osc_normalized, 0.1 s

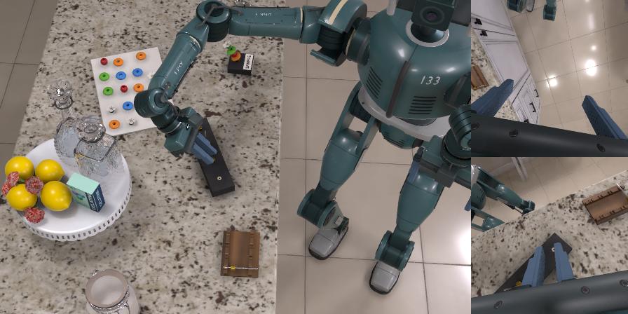R 489 -317 124, -20 61 -77, 95 31 0, 17. L 434 207 353, 0 0 -100, 0 100 0, 110. Base. Camera 1266 259 1526, -48 -31 -83, -55 84 0

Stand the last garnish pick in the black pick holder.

[0.052, 0.073, -0.003, -0.105, -0.031, 0.019, 0.70, 0.000, 0.000, 0.000, 0.000, 0.000, 0.000, -1.00, 0.000, 0.000, 0.000]
